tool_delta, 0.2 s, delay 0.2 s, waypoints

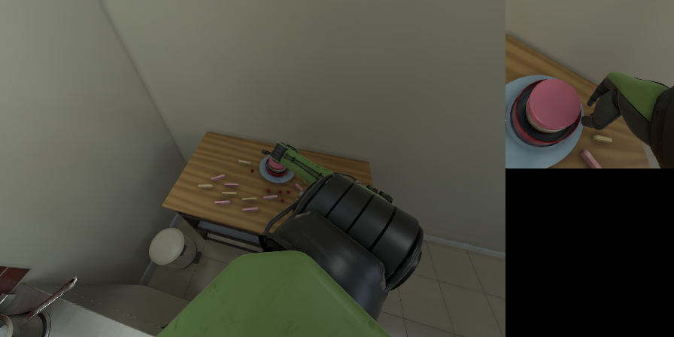R 190 702 534, 17 99 -1, 55 -8 83, 13, tips 15 27 124, 15 67 125, 7 43 73, -10 41 65. Base. Camera 1689, 0 82 58, 100 0 0

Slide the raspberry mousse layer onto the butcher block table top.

R558497485508515515501t500500500i500500500m500500501r500500500 B500500500
